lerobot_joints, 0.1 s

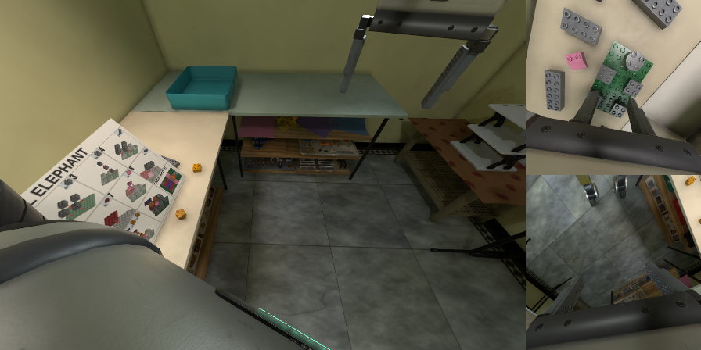R joints 104 12 -71 77 -81 114 -110, 444 -24 1219, 0 0 -100, 0 100 0, 110. L joints 79 122 -126 74 -67 49 -19, 8 682 855, 0 0 -100, 63 -77 0, 50. Torso joints 476. Base. Head 25 50. Camera 110 33 1345, 58 27 -77, 42 -91 0
{"right_j1.pos": 104.0, "right_j2.pos": 11.5, "right_j3.pos": -71.0, "right_j4.pos": 77.1, "right_j5.pos": -80.6, "right_j6.pos": 114.0, "right_j7.pos": -110.2, "right_grip.pos": 100, "left_j1.pos": 78.8, "left_j2.pos": 121.9, "left_j3.pos": -125.9, "left_j4.pos": 74.1, "left_j5.pos": -66.9, "left_j6.pos": 49.2, "left_j7.pos": -19.2, "left_grip.pos": 46, "t1.pos": 476.5, "forward.pos": 0.0, "left.pos": 0.0, "turn_left.pos": 0.0, "pan.pos": 25.1, "tilt.pos": 50.0}

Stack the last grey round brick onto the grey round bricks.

{"right_j1.pos": 104.0, "right_j2.pos": 11.6, "right_j3.pos": -71.0, "right_j4.pos": 77.1, "right_j5.pos": -80.6, "right_j6.pos": 113.9, "right_j7.pos": -110.2, "right_grip.pos": 100, "left_j1.pos": 76.6, "left_j2.pos": 126.6, "left_j3.pos": -127.3, "left_j4.pos": 77.2, "left_j5.pos": -65.6, "left_j6.pos": 46.5, "left_j7.pos": -13.9, "left_grip.pos": 46, "t1.pos": 476.5, "forward.pos": -0.2, "left.pos": 0.0, "turn_left.pos": 0.0, "pan.pos": 25.0, "tilt.pos": 50.0}
